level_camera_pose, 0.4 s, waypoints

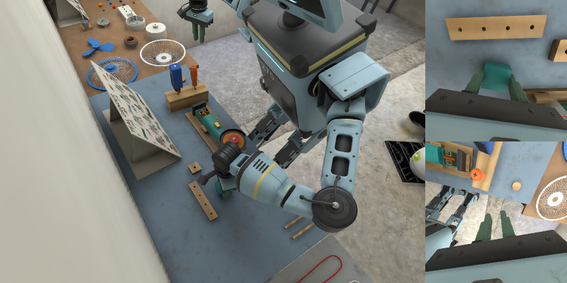R -41 592 976, 0 100 0, -85 0 53, 20. L 61 832 404, 1 100 0, -29 0 96, 50. Base. Camera 861, 2 81 59, 100 -3 0
R490648494500600500415500553020 L515708351501600500471500596050 B500500500

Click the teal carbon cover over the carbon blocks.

L514684357500600499453501588042
